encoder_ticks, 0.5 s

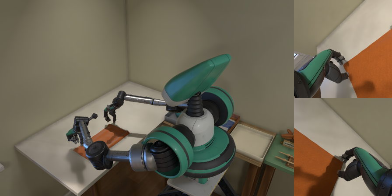R joints 66 16 -52 54 37 -65 27, 686 -134 63, -9 -1 -100, 99 5 -9, 31, tips 15 23 124, 23 70 125, 6 70 126, -10 40 66, -22 39 59. L joints 75 22 -74 55 53 -59 34, 683 140 64, -10 1 -100, -99 5 10, 31, tips 15 -24 124, 24 -69 125, 6 -70 125, -10 -40 66, -21 -39 59. Torso joints 272. Base. Camera -347 830 1072, 52 -68 -51, -80 -60 0
2798,2231,1451,2659,2466,1311,2350,31,15,23,124,23,70,125,6,70,126,-10,40,66,-22,39,59,2906,2298,1202,2673,2656,1382,2431,31,15,-24,124,24,-69,125,6,-70,125,-10,-40,66,-21,-39,59,272,0,0,2048

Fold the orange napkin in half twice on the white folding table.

2706,2340,1460,2924,2452,1208,2444,32,15,23,124,23,70,125,6,70,126,-10,40,66,-21,39,60,2865,2426,1203,2933,2613,1308,2553,31,15,-24,124,24,-69,125,6,-71,125,-10,-41,66,-21,-39,59,272,0,0,2048
